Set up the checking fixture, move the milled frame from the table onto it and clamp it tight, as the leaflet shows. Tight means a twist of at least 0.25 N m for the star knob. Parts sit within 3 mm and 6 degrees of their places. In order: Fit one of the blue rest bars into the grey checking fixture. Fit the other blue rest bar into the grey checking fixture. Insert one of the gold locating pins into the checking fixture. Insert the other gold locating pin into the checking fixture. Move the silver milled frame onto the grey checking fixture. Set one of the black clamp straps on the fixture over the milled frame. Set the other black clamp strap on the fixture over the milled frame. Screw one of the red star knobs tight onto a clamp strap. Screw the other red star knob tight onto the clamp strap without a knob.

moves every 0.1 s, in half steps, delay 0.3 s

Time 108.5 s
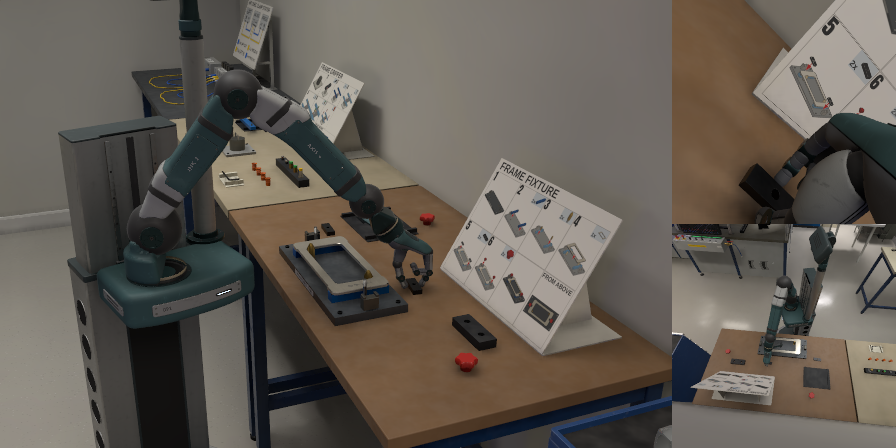C522 R544701645501600493598500518016t515525624i516568625m506544574e450589634

hold
Rt500506500i500494500
Rt500505500i500494500
Rt500504500i500495500
Rt500499500i500494500
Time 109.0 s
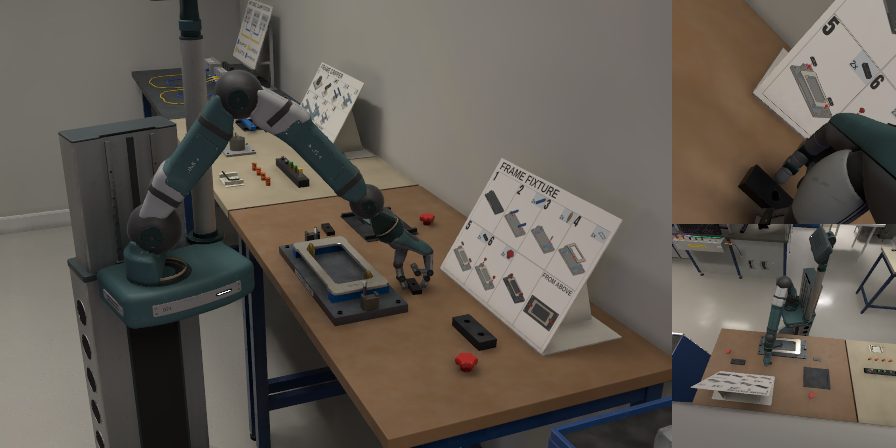C522 R544701645501600493598500518013t515527624i516566626m506544574e451589634

Rt500502499i500496499
Rt500508498i500492497m500500498
Rt501514496i501489496m500500497
Rt501515496i502488496m500500497
R500498500m500500497
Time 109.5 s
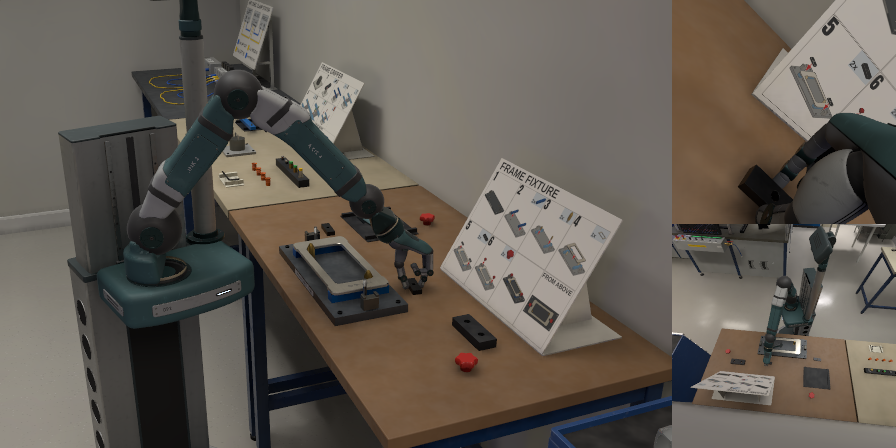C522 R544701645501600493598500518008t515529624i515562625m506544573e451589634

R500494500i502488496m500500497
R500486500m500500497
R498472499m500500497
R495458497
R489442490500502500500m500500497
R483430485
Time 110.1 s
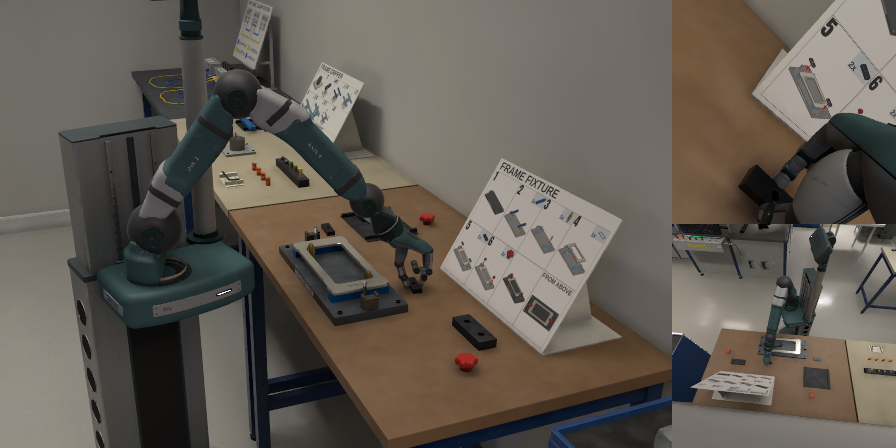C522 R544699645501600493598500518008t515530624i516562625m506544569e449588633

R473426478500504500500m500500497
R463430468500506500500
R449446454500510500500m500501497
R438462444502512501500
R432480439501514503500
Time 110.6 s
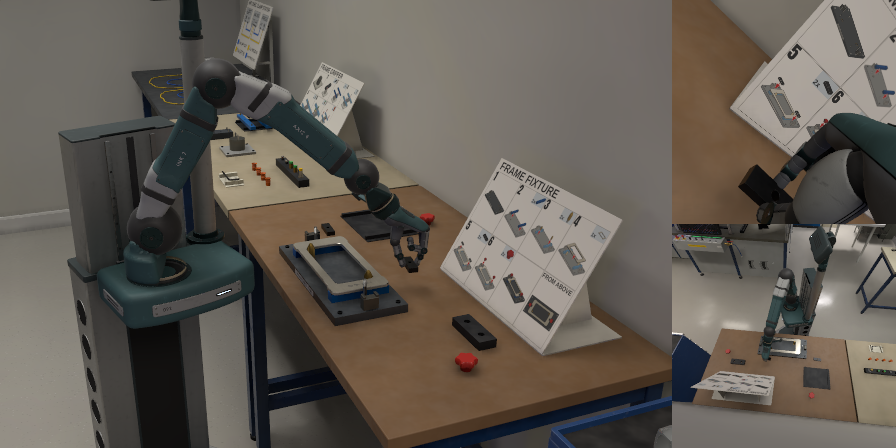C522 R539682641502600493599499516008t515530624i516562625m506545565e435581631

R429494435499514502500
R436502441500514500500
R446504448500514500500
R462504461499510502500
R477504475499506502500
